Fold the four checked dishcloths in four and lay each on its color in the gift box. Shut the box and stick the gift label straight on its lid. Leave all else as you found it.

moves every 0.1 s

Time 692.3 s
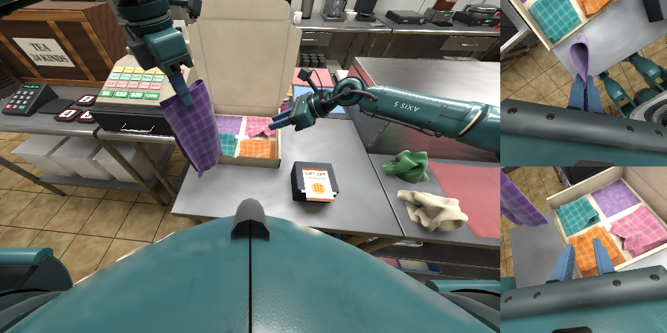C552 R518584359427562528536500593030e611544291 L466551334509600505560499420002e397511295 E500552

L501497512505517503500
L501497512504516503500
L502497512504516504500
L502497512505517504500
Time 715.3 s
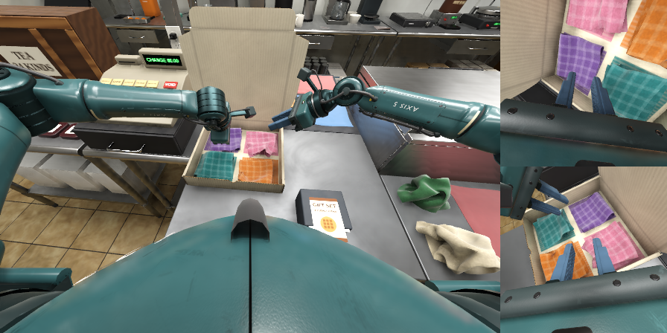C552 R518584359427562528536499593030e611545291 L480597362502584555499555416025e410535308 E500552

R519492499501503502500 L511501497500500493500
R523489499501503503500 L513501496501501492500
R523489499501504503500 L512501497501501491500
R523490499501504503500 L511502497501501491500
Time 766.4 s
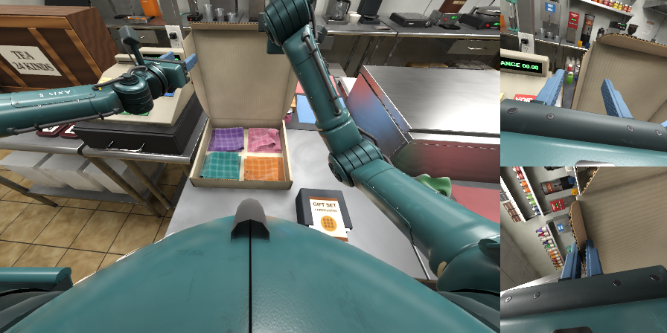C552 R517531394503524597499597476009e556570307 L452546388524500597597500476059e382535287 E500552

R500508502504500500500
hold
R500506502
hold
L500501500500501500480
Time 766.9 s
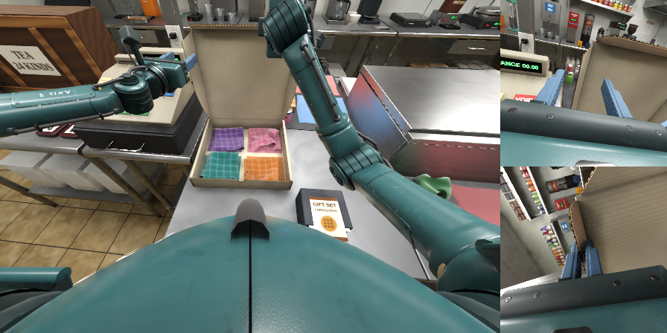C552 R517531394503521598499598479009e557572306 L452546388524500597597500476059e382535287 E500552

R500506502503500499500 L496502496498504501500
R499507502507500499500 L492504491497507503500
R500509502509500499500 L490504489496509503500
R500508502510500499500 L490504489496509503500
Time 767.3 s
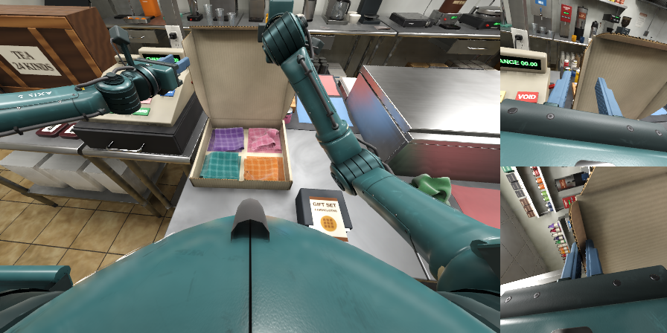C552 R517532394503511599500599489009e558575304 L450548384533504594594502467039e378534281 E500552

R500508502510500500500 L490503489496509504500
R499508501509500500500 L491504488496509504500
R499508501509500499500 L490503488496509503500
R499507501509500499500 L490505488495509504480
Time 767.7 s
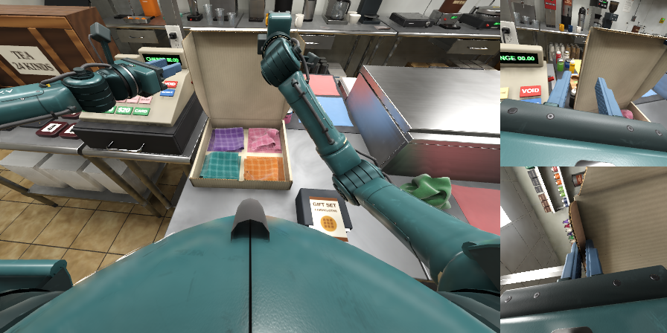C552 R517533394503495600500600504009e561581301 L445549379545511589589505455039e373531273 E500552

R500506502509500499500 L491507489495510504500
R500506502508500499500 L494510488496510503500
R500506502508500500500 L495513489496510504500
R499505502508500500500 L495513489495509504500
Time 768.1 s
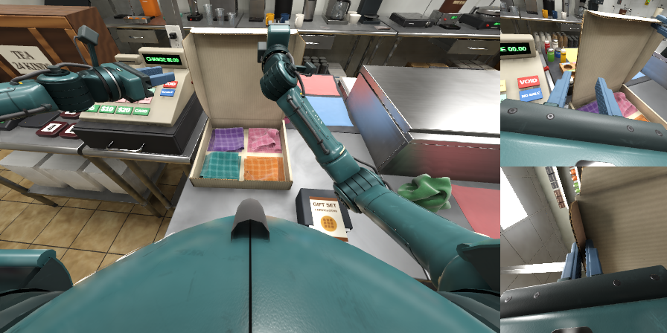C552 R517534394503483599501599517009e562584298 L443552374555519581582506443039e371527267 E500552

R499505502508500499500 L495512489495509504500
R499505502507500499514 L495512488495510504500
R499506502507500499500 L494512488495510504500
R499505502508500500495 L494512488495509504500e499497496
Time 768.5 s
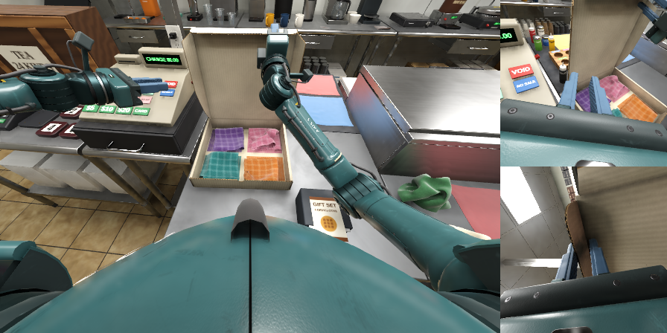C552 R517534394503470595502595530024e562587296 L440558368566529570571506430019e371521265 E500552

R500504501508500500500 L495512488496509504500
R500505501508500499500 L494513489496510504480
R500506502509500499500 L497515491495510503500e500504502
R500507502509500500500 L501516493495509503500e500507504
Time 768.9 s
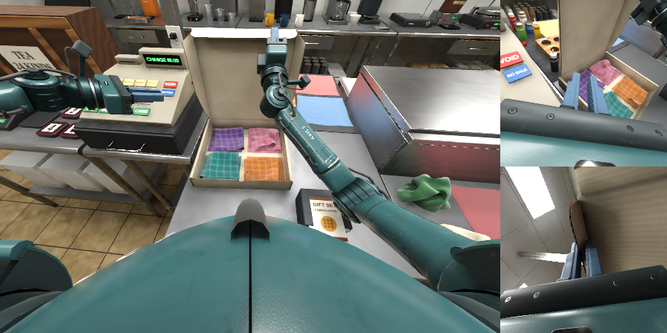C552 R517535394503457590503590543009e561589294 L438563363573537557560505420009e371523264 E500552

R500506502509500500500 L502518493496509504500e500507504
R500506502510500499500 L501518492496509504500e501505505
R500506502510500499500 L501518492496509503500e502508508
R500506502510500499500 L501518493496509503500e502508508
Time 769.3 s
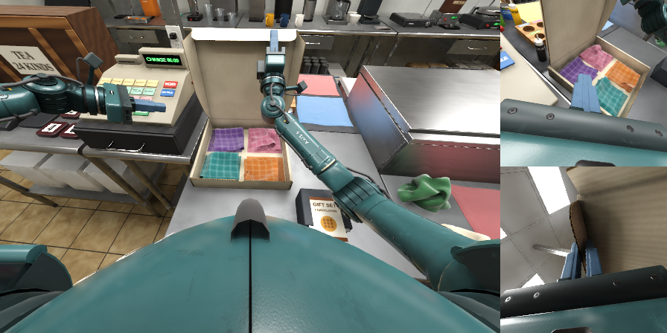C552 R517536394503444583503583556009e562588295 L438571359578544545548503413000e371526266 E500552

R500505501510499499500 L501518492496509504500e502506507
R500505500509499499500 L501516493496508504500e502507507
R500505501506500500500 L501511496497505502500e502505506
hold
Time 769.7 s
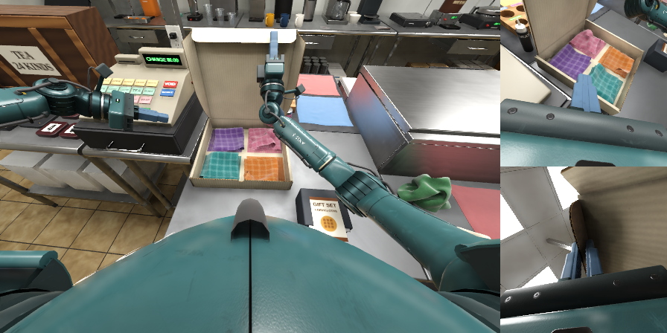C552 R517536394502433575503575567009e563585297 L439577356580550533538500408000e372528269 E500552

hold
L500500500
R500504501498500500500
R500503500495500500500
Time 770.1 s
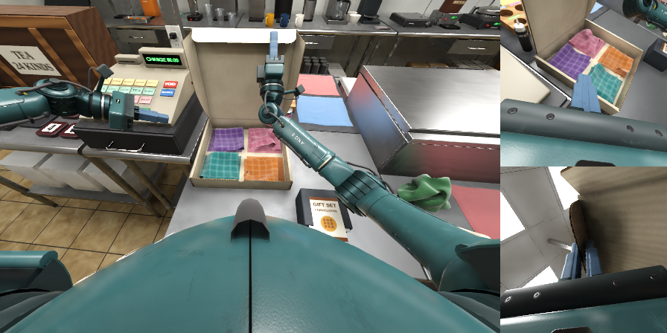C552 R517536394502434575503575566009e563585297 L439577356580550533538500408000e372528269 E500552

R500502499491500500500
R500502498489500500500
R500502497488500500497
R500503495488500500500
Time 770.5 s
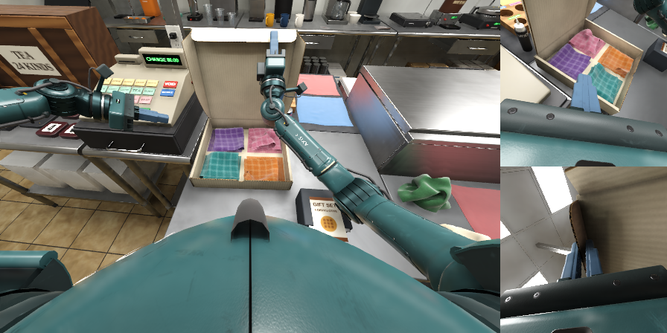C552 R517536393502443582503582557009e562589294 L439577356580550533538500408000e372528269 E500552

R500504493487500501500
R501503492486501501500
R500503490487500500500
R495507484491499500500
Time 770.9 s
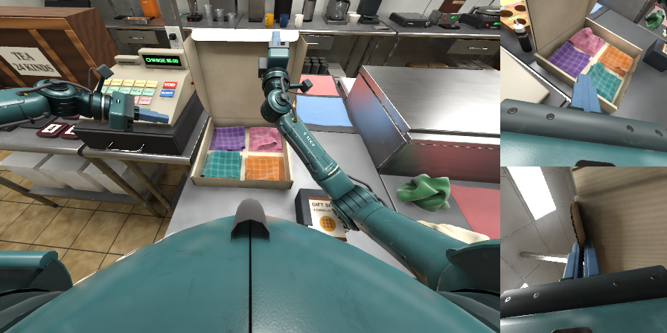C552 R518535390504459591503591541005e560592292 L439577356580550533538500408000e371529269 E500552

R499501502500500500500
L500500501
R499501501500500500500
hold
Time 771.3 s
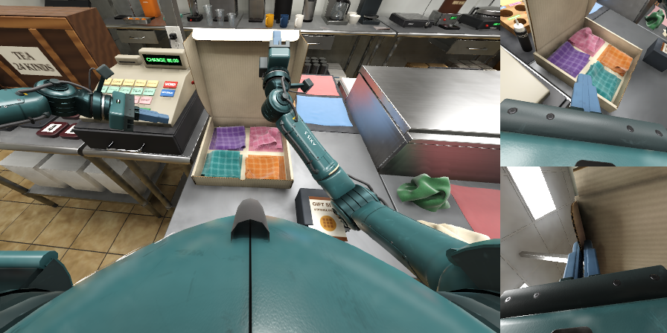C552 R519535391504459591503591541004e561592292 L439577356580550533538500408000e372528270 E500552

hold
R499501502e504497502
Re509494505
Re512491507
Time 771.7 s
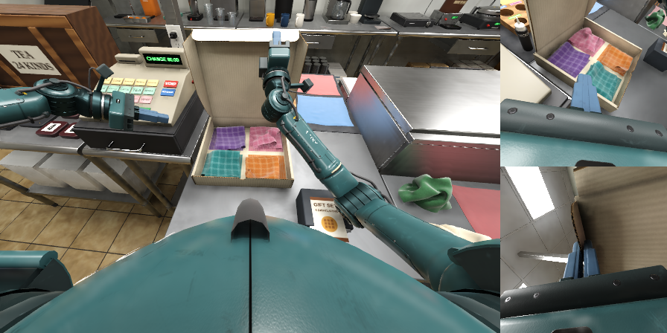C552 R518535390504460591503591540004e563590292 L439577356580550533538500408000e372528269 E500552

R502498500e511492506
hold
R500500500
hold
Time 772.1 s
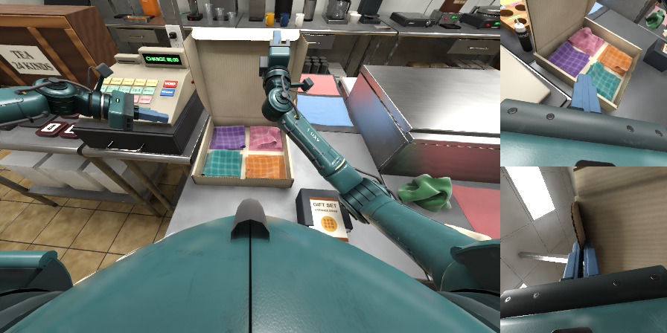C552 R519535391504459591503591541004e566588294 L439577356580550533538500408000e372528269 E500552

hold
R500500500500500500500
R500500500e504497502
Re513488508
Re521480512
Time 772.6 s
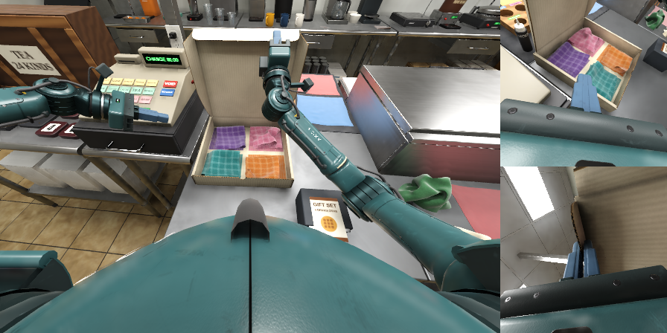C552 R518535391504460592503592540004e568586295 L439577356580550533538500408000e372528269 E500552

R500499500e522476513
Re520475513
Re518474512
R500500500e516473511
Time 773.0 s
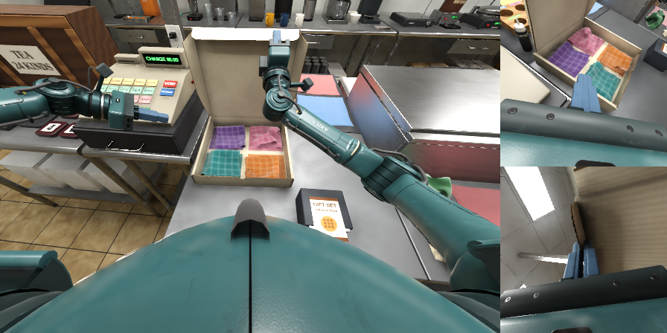C552 R518535391504460592503592540004e577575301 L439577356580550533538500408000e372528269 E500552

Re514472510
Re509479507
hold
hold
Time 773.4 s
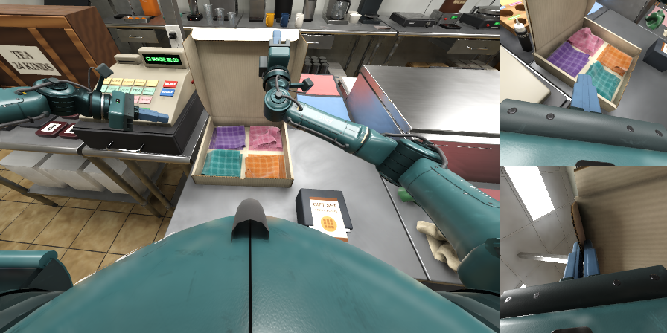C552 R518535391504460592503592540004e581567304 L439577356580550533538500408000e372528269 E500552

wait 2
R500500501 L500500501
R500500503 L500500503 B497500500
R500499505 L500500505 B495500500
R500498506 L500500506 B493500500
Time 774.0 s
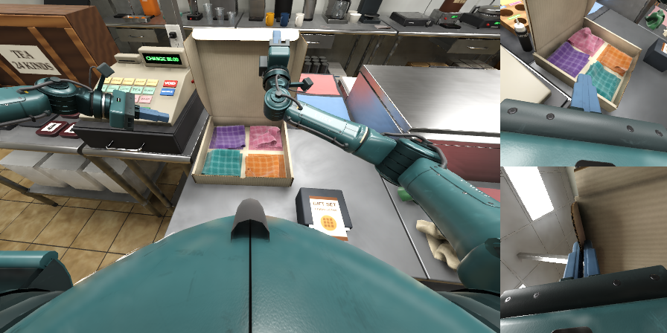C552 R519535392504460592503592540004e580567304 L439577357580550533538499408000e372528270 E500552

R500499508 L500500509 B491500500
R500500511 L500500511 B488500500
R500499512 L500499512 B487500500
R500499513 L499500513 B486500500
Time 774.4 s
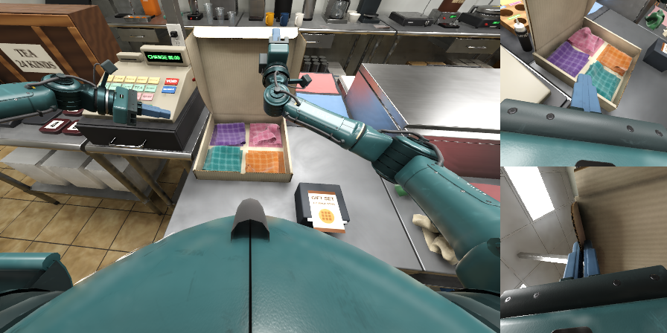C552 R519535397504460592503592540004e578566305 L439577362580550533538500408000e374528274 E500552

R500500514 L500500515 B485500500
R500500515 L500500515 B485500500
R500499514 L500500515 B485500500
R500499514e493493505 L500500515 B485500500
